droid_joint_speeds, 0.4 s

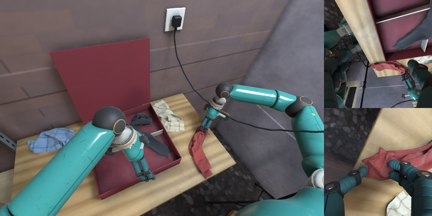R joints 107 70 -71 98 103 -82 -70, 530 -183 763, -11 19 -98, -51 83 21, 38, tips 0 -28 145, 12 27 146, -12 27 146. L joints 126 91 -70 116 128 -85 -141, 425 190 932, -12 -36 -93, 95 -30 0, 110, tips 0 64 146, 12 -63 147, -12 -63 147. Torso joints 300. Base. Camera 224 278 1447, 56 -34 -75, -43 -90 8

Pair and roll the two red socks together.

[-0.01, -0.01, 0.00, 0.02, -0.01, 0.01, 0.03, 0.81, 0.000, 0.021, -0.006, 0.000, -0.013, -0.003, 0.000, -0.014, -0.002, 0.00, 0.00, 0.00, 0.00, 0.00, 0.00, 0.00, 0.13, 0.000, 0.000, 0.000, 0.000, 0.000, 0.000, 0.000, 0.000, 0.000, 0.000, 0.000, 0.000, 0.000]
